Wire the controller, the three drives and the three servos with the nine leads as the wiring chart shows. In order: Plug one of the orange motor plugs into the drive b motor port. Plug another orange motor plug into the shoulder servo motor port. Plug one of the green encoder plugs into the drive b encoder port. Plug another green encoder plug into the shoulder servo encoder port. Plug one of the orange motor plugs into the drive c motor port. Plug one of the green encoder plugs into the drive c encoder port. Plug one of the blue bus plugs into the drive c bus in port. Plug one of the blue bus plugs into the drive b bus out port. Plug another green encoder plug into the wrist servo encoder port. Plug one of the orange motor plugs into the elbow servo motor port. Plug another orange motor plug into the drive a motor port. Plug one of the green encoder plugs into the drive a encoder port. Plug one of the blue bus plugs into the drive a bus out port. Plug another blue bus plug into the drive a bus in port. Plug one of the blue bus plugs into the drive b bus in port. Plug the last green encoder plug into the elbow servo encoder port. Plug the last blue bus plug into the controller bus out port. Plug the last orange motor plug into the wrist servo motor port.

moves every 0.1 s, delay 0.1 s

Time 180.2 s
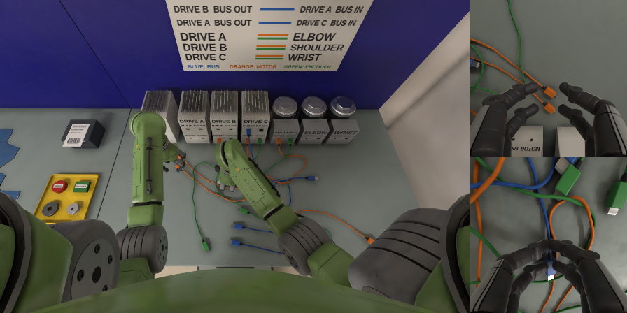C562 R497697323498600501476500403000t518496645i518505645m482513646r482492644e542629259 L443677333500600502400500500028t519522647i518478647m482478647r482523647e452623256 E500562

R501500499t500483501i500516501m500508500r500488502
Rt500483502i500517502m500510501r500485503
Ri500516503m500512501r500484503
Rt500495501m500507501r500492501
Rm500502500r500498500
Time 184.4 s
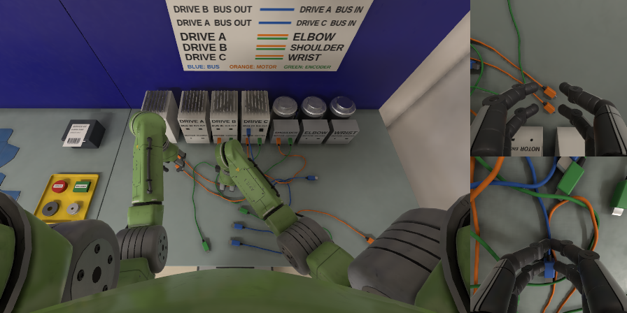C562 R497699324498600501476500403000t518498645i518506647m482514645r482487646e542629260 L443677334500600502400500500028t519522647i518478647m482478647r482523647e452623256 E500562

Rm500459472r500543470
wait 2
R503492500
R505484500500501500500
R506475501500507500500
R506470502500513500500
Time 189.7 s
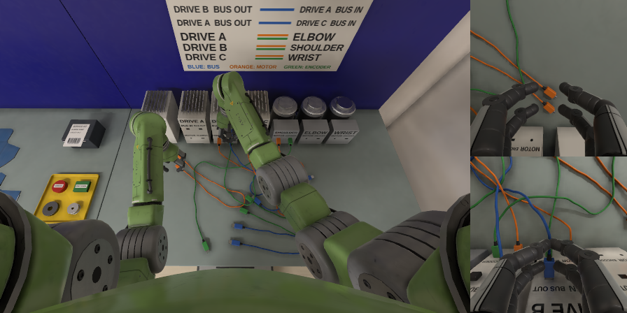C562 R497672363500600499400500499000t518498646i518507647m482513645r482487646e530615294 L443677334500600502400500500028t519522647i518478647m482478647r482523647e452623257 E500562

R501498508
R501498508
R501498507
hold
R501497502
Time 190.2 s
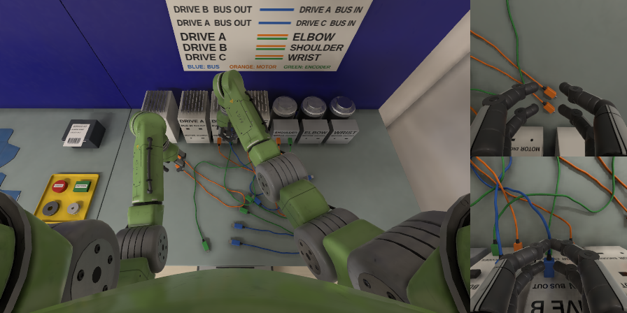C562 R497672365500600498400500499000t518498646i518507647m482513645r482487646e529614296 L443677334500600502400500500028t519522647i518478647m482478647r482523647e452623257 E500562

R501498499
R501498498
hold
hold
hold
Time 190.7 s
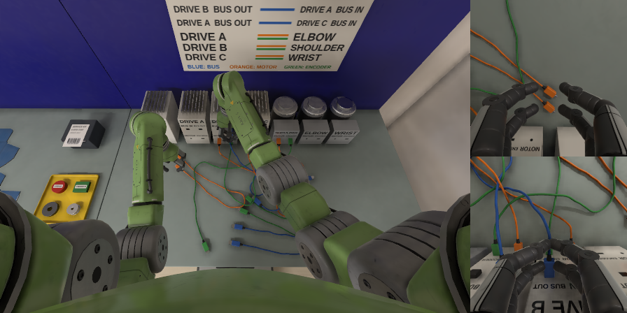C562 R498672363500600499400500499000t518498646i518507647m482514645r482488646e530615293 L443678333500600502400500500028t519522647i518478647m482478647r482523647e452623256 E500562

hold
hold
Rt500520486i500464475m500467481r500534479
Rt500500496i500489491m500487494r500513493
Rt500483501i500511499m500506501r500494500
Rt500480502i500517500m500509502r500490501
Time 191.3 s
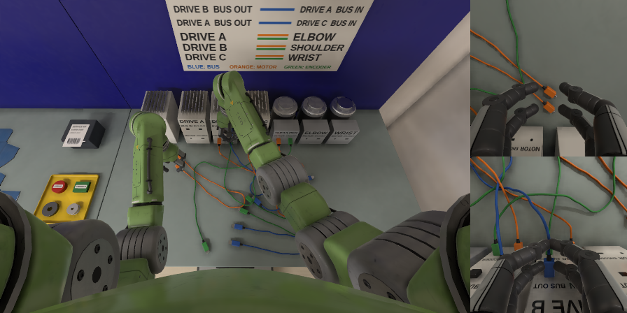C562 R498672363500600499400500499000t518495645i518506646m482514645r482486646e530615293 L443677333500600502400500500028t519522647i518478647m482478647r482523647e452623255 E500562

Rt500480502i500520501m500510501r500490500
Rt500492501i500511501m500507501r500493501
Rt500499500i500503500m500502500r500498500
L499499499
Rm500499500 L486499496
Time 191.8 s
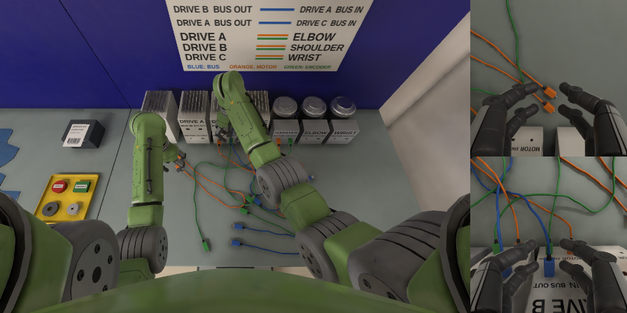C562 R498672363500600499400500499031t518476647i518524646m482523647r482477646e530615293 L443677333500600502400500500028t519522647i518478647m482478647r482523647e452623256 E500562

Rt500501500 L470499491
R500499499 L454500487
L444500485
L439499484
L441499484
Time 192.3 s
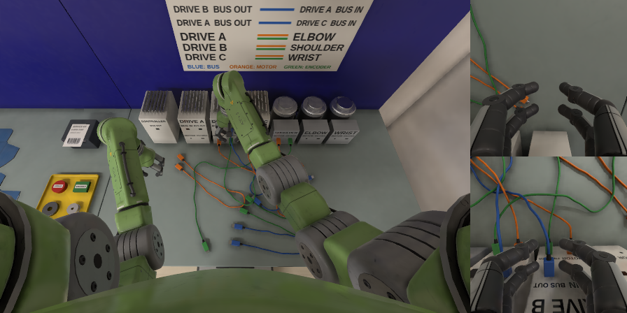C562 R497672363500600499400500499029t518478647i518523646m482523647r482477646e530615294 L424678329500600502400500500028t519522647i518478647m482478647r482523647e450624255 E500562

L454499487
R501498498 L471499491
R501491494 L487498496
R501482487 L497498498
R501478472500497500500
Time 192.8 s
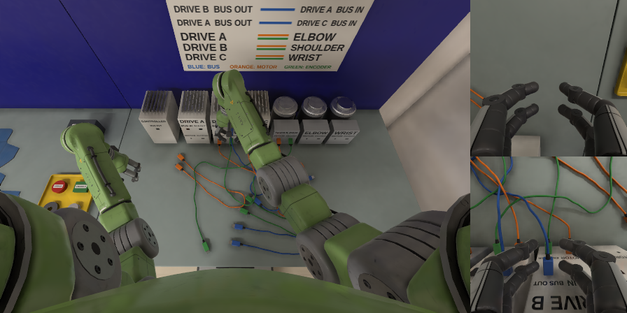C562 R498669362500600500400500499029t518478647i518523646m482523647r482477646e530615292 L403678323500600502400500500028t519522647i518478647m482478647r482523647e445624257 E500562

R500479458500493500500
R497486455500484499500
R493494459499475499500
R490500466499471499500
R490502471499470500500
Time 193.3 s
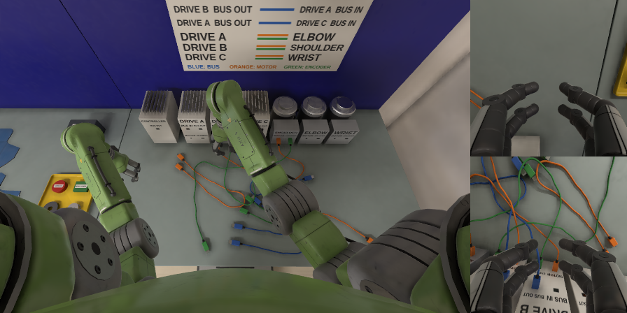C562 R495662342500600501404500471029t518478647i518523646m482523647r482477646e533616279 L403677323500600502400500500028t519522647i518478647m482478647r482523647e445624258 E500562

R490503473499469500500
R490504474499469500500e503496484 Le500501500
R491503475499470500500
R491503476500470500500
R491504477500469500500
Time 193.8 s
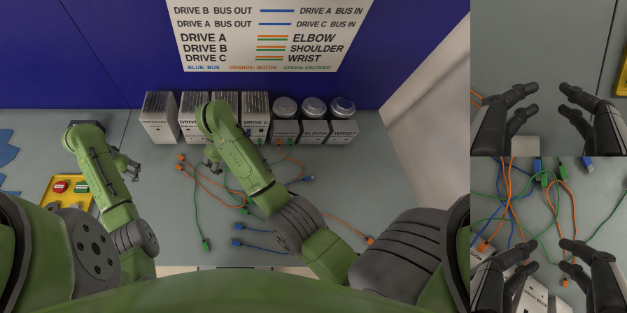C562 R489664328500600500436500423029t518478647i518523646m482523647r482477646e535616268 L403678323500600502400500500028t519522647i518478647m482478647r482523647e445625258 E500562

R492504478500469500500
R493504478500470501500
R494504479500470501500
R494505479499470500500
R494505478499469500500
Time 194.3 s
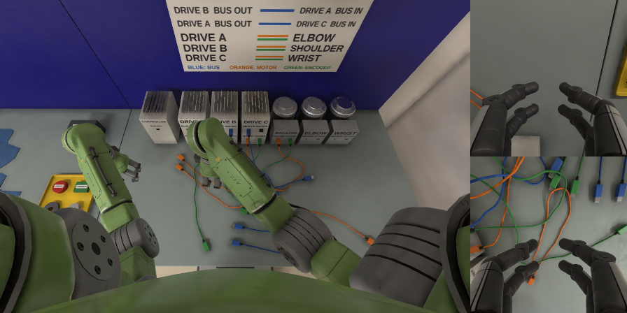C562 R485667318499600501483501401029t518478647i518523646m482523647r482477646e537617261 L403678323500600502400500500028t519522647i518478647m482478647r482523647e445625258 E500562

R495505479500469501500
R495505479500469501500
R496506478500469500500
R496506478500470500500
R496506479499470501500e505505492
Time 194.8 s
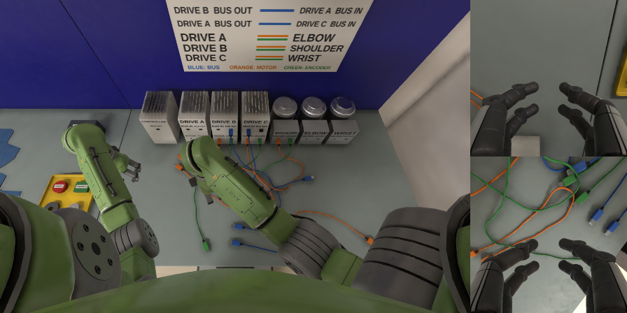C562 R482670305499600500547501411029t518478647i518523646m482523647r482477646e540617256 L403678323500600502400500500028t519522647i518478647m482478647r482523647e445625258 E500562

R497506479499469501500e505508493
R498507478500469500500e506506492
R497507477500470500500
R497508477499470500500
R498507477499470501500
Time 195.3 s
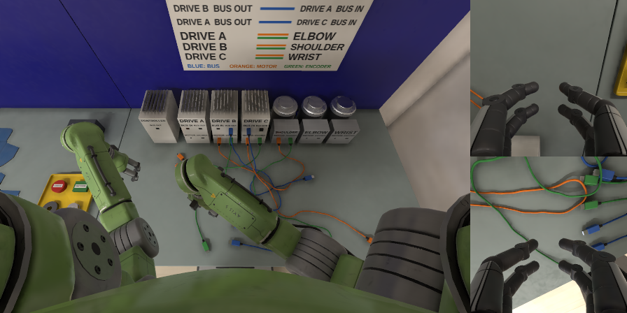C562 R479673294499600499588500452029t518478647i518523646m482523647r482477646e543618252 L403677324500600502400500500028t519522647i518478647m482478647r482523647e445625258 E500562

R497508475500469501500
R497509474500469500500e506505494 Le500499500
R497509473499470500500e505507495 Le500498500
R497509472499471500500
R497510470499471500500
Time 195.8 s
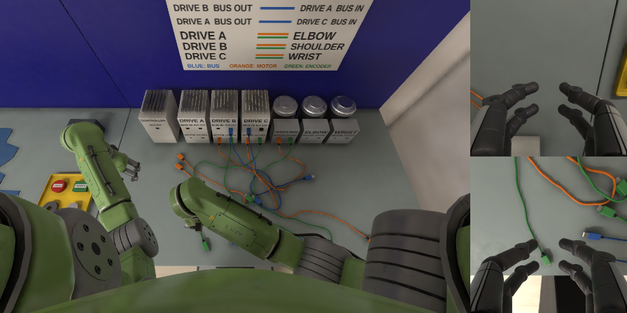C562 R477677280500600498600500508029t518478647i518523646m482523647r482477646e546619248 L403677324500600502400500500028t519522647i518478647m482478647r482523647e445624258 E500562

R496511469499473501500
R497509474500480501500
R498505482500487500500
R499503490499494500500
R500501497
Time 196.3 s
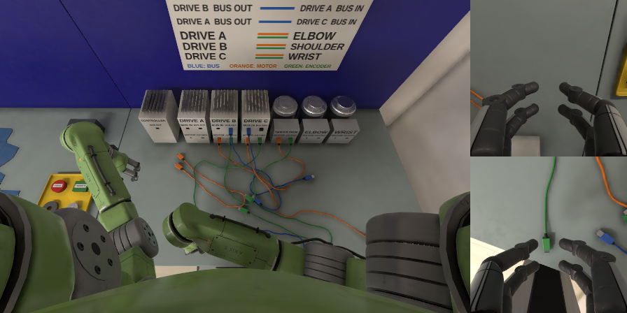C562 R475682268501600498589500545029t518478647i518523646m482523647r482477646e549620247 L403676324500600502400500500028t519522647i518478647m482478647r482523647e445624258 E500562

hold
hold
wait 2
L502499499
hold
hold
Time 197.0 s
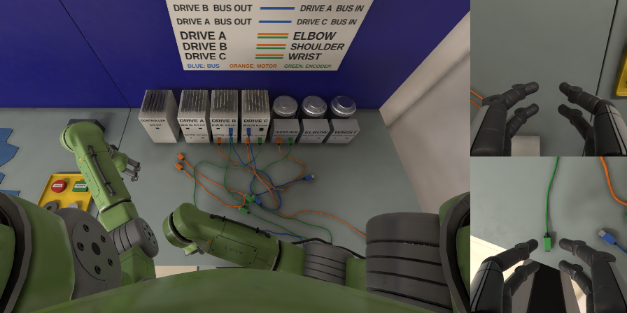C562 R475682268501600497589500545029t518478647i518523646m482523647r482477646e549620246 L403677324500600502400500500028t519522647i518478647m482478647r482523647e445624258 E500562

hold
R498509502500499500500e497498501
R495519505
R495525506
R496526505501499501500
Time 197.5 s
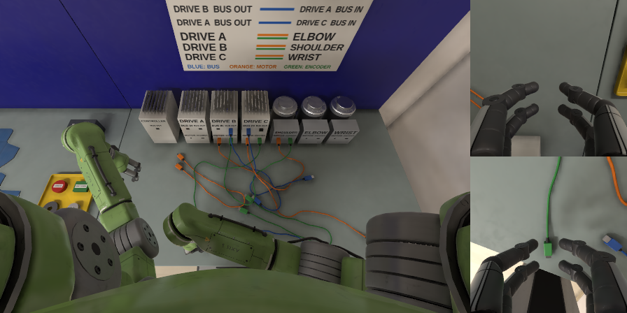C562 R474687269501600497589500546029t518478647i518523646m482523647r482477646e547621247 L403677324500600502400500500028t519522647i518478647m482478647r482523647e445624258 E500562

R498523502
R500519500
R502514499
R501508499
R501503499
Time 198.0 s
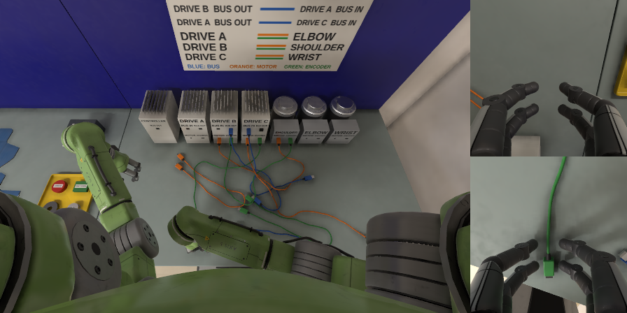C562 R473699270501600498589500546029t518478647i518523646m482523647r482477646e545625248 L403677324500600502400500500028t519522647i518478647m482478647r482523647e445624258 E500562

R501501499500500500500
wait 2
Rt500503500i500498500m500497500r500502500
Rt500505500i500496500m500495500r500505500
Rt500505500i500496500m500495500
Rt500505500i500496500m500495500r500505500
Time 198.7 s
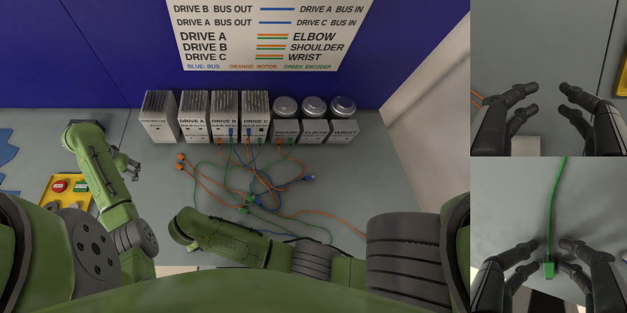C562 R473699270501600498589500546025t518480647i518521646m482521647r482479646e545625248 L403677324500600502400500500028t519522647i518478647m482478647r482523647e445624258 E500562

Rt500505500i500496500m500495500r500505500
Rt500505500i500496500m500495500r500505500
Rt500505500i500496500m500495500r500505500
Rt500505500i500496500m500499500r500499500
Rt500505500i500496500r500499500
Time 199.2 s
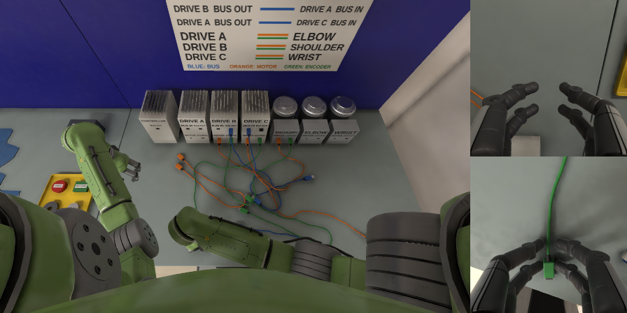C562 R473699270501600498589500546013t518487647i518516646m482515647r482484647e545625248 L403677324500600502400500500028t519522647i518478647m482478647r482523647e445624258 E500562

Rt500505500i500496500m500500499
Rt500505500i500496500
Rt500505500i500496501
Rt500505500i500495500
Rt500506500i500494500
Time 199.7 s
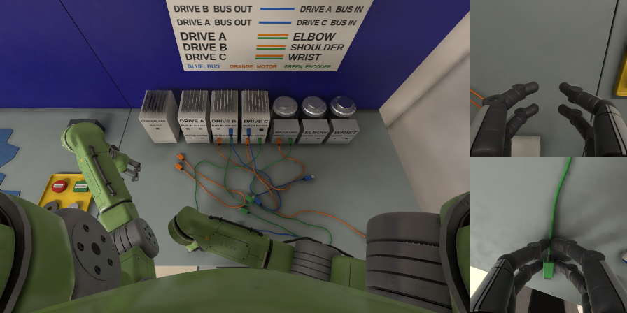C562 R473699270501600498589500546001t518494647i518511647m482515647r482483647e545625248 L403677324500600502400500500028t519522647i518478647m482478647r482523647e445624258 E500562

Rt500505499i500493499
Rt500504499i500492499
Rt500516492i500479490m500482493r500519493
Rt500527483i500464476m500466481r500535481
Rt500536473i500453462m500456469r500545468
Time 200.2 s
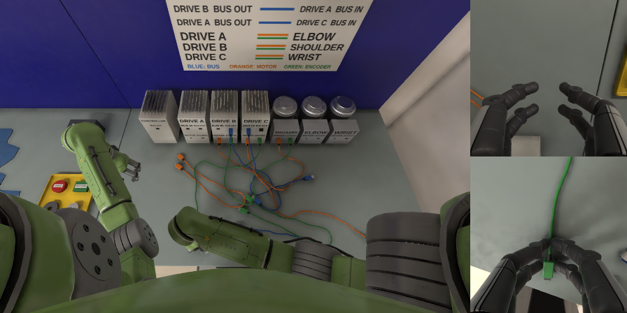C562 R473699270501600498589500546000t518495649i518510649m482514646r482485647e545625248 L403677324500600502400500500028t519522647i518478647m482478647r482523647e445624258 E500562

Rt500534475i500455464r500543470
Rt500532476i500457466m500457470
hold
hold
R501489499
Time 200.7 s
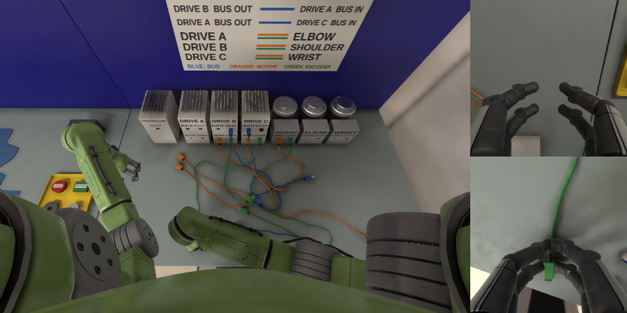C562 R473699270501600498589500546000t518499647i518507646m482513646r482487646e545625248 L403677324500600502400500500028t519522647i518478647m482478647r482523647e445624258 E500562

R501476502
R504466513500502500500
R507460526500505500500
R509461534500511500500
R510466538500517499500
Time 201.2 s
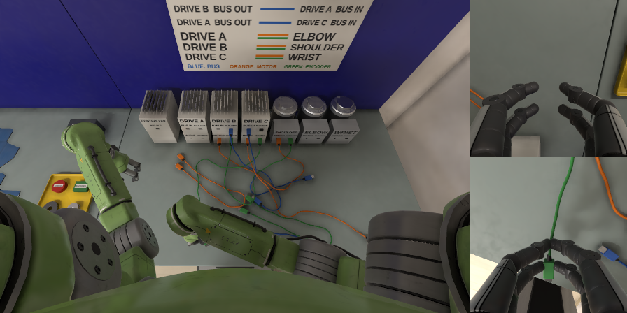C562 R474686276500600498590501543000t518499647i518508646m482513646r482487646e546621248 L403677324500600502400500500028t519522647i518478647m482478647r482523647e445624258 E500562

R512470538500520499500
R514471536500522499500
R516473535500524499500
R517474533501525499500
R518475531501525499500
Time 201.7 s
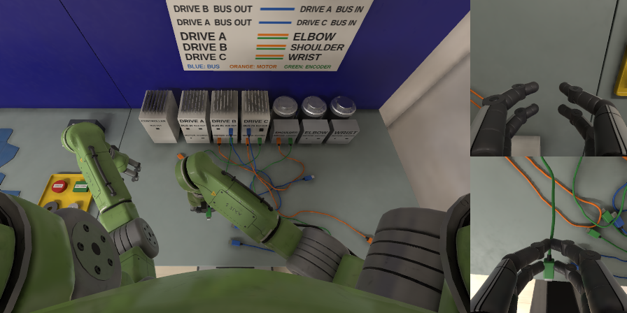C562 R481669296499600497600501507000t518499647i518508646m482513646r482487646e543615252 L403677324500600502400500500028t519522647i518478647m482478647r482523647e445624258 E500562

R518475530500526499500
R517476529500526500500
R517477528501526500500
R519479526501527499500
R521480525500527499500
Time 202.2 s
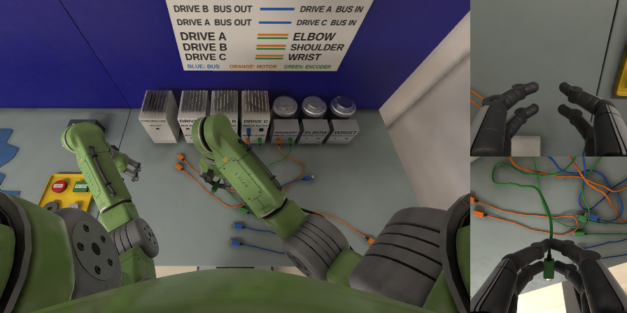C562 R490656313498600498591501459000t518499647i518508646m482513646r482487646e541611258 L403677324500600502400500500028t519522647i518478647m482478647r482523647e445624258 E500562

R525482522500526499500
R528484520500526499500
R530488517500527500500
R533491514501527500500
R535495510500527499500
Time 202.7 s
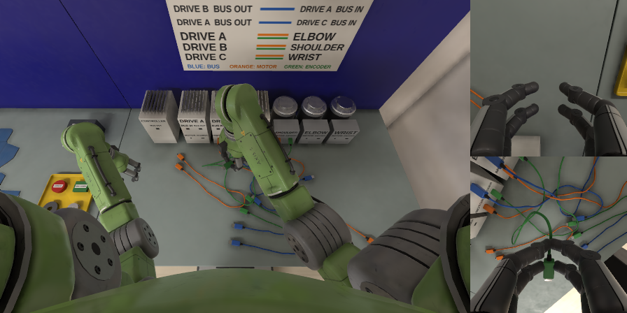C562 R503647325497600498560500420000t518499647i518508646m482513646r482487646e542608262 L403677323500600502400500500028t519522647i518478647m482478647r482523647e445624258 E500562

R536497508500527499500
R536498506500527499500
R536499505500527499500
R536500505500527499500
R537500505500527500500
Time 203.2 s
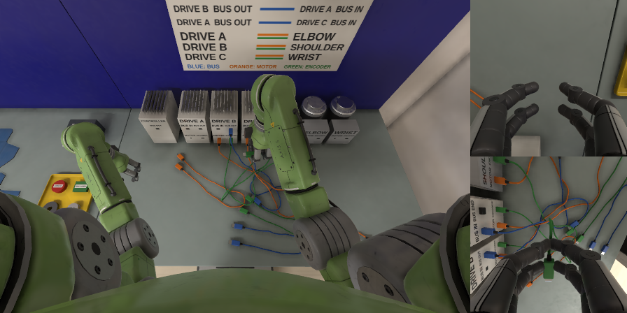C562 R523646330497600500512500401000t518499647i518508646m482513646r482487646e547609261 L403677323500600502400500500028t519522647i518478647m482478647r482523647e445624258 E500562

R537500504500527499500
R537500504500527499500
R537500505500527499500
R537501505500526499500
R538504504500526499500
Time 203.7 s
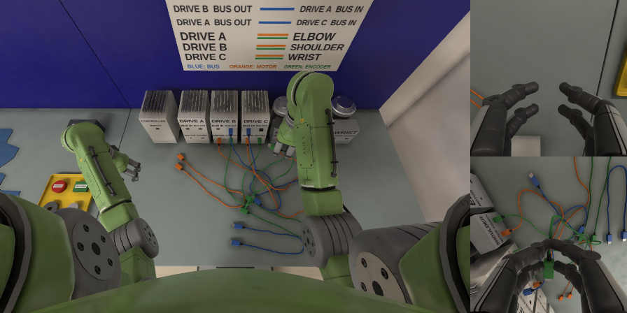C562 R543646334498600501461500408000t518499647i518508647m482513646r482487646e550611261 L403677323500600502400500500028t519522647i518478647m482478647r482523647e445624258 E500562

R539505504500526500500
R539507504500526500500e508506505 Le500499500
R539510503500526499500e508504504 Le500498500
R540513503500526499500e508504503 Le500498500
R539515502501525499500e508504504 Le500498500
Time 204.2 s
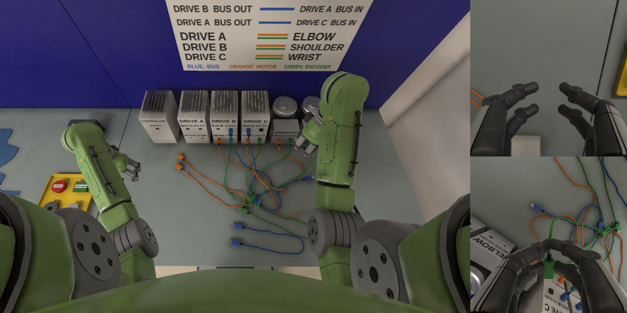C562 R564650336498600502421499438000t518499647i518508647m482513646r482487646e555614264 L403677323500600502400500500028t519522647i518478647m482478647r482523647e445624258 E500562

R540517502501524499500
R541518502500523499500
R543520502500523499500
R544520503501521499500
R544520503501518499500
